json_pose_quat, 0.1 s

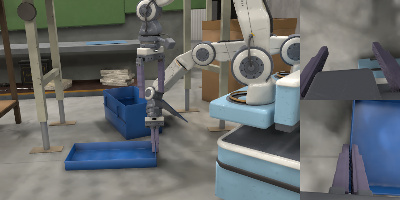R 717 101 25, -36 40 -85, 74 67 0, 3. L 551 300 343, 0 0 -100, 0 -100 0, 80. Camera -80 1011 580, 64 -72 -27, -75 -66 -3
{"right": {"position": [0.717, 0.101, 0.025], "rotation": [0.253, -0.392, -0.877, -0.112], "gripper": 0.003}, "left": {"position": [0.551, 0.300, 0.343], "rotation": [0.001, 1.000, 0.000, -0.001], "gripper": 0.080}}

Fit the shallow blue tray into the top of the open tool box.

{"right": {"position": [0.718, 0.101, 0.042], "rotation": [0.252, -0.392, -0.877, -0.114], "gripper": 0.000}}
